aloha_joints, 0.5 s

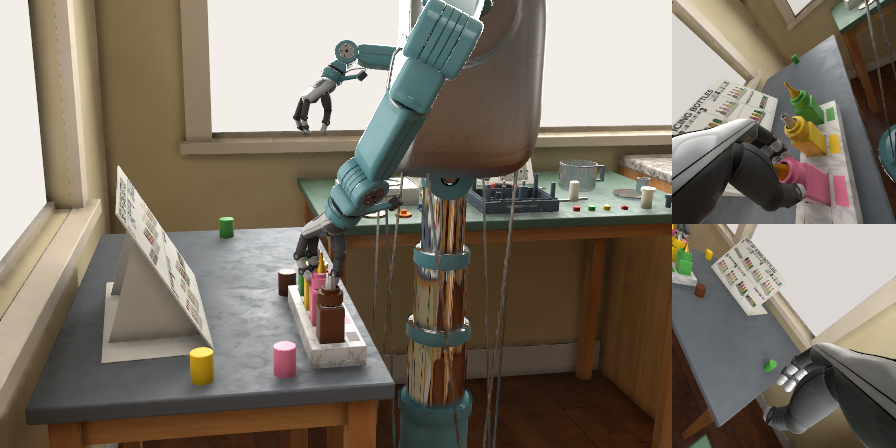R joints -37 52 36 114 80 -63 -34, 299 -449 278, 0 0 -100, 87 50 0, 35, tips 16 22 125, 21 72 126, 4 72 125. L joints 54 78 -117 109 -39 -7 97, 260 332 124, 1 -1 -100, -73 68 -1, 34, tips 16 -21 124, 21 -69 125, 4 -70 125. Torso joints 574. Base. Camera 233 1664 588, 0 -96 -26, -100 -1 1
[0.944, 1.353, -2.048, 1.901, -0.682, -0.130, 1.685, 0.36, 0.016, -0.021, 0.124, 0.021, -0.069, 0.125, 0.004, -0.070, 0.125, -0.651, 0.912, 0.623, 1.994, 1.398, -1.092, -0.593, 0.36, 0.016, 0.022, 0.125, 0.021, 0.072, 0.126, 0.004, 0.072, 0.125, 0.574, 0.000, 0.000, 0.000]

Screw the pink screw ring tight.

[0.956, 1.181, -1.828, 1.583, -0.966, 0.787, 1.175, 0.20, 0.016, -0.049, 0.116, 0.020, -0.052, 0.120, 0.004, -0.061, 0.122, -0.650, 0.912, 0.622, 1.993, 1.398, -1.091, -0.594, 0.37, 0.016, 0.021, 0.124, 0.021, 0.072, 0.126, 0.004, 0.072, 0.125, 0.574, 0.000, 0.000, 0.000]
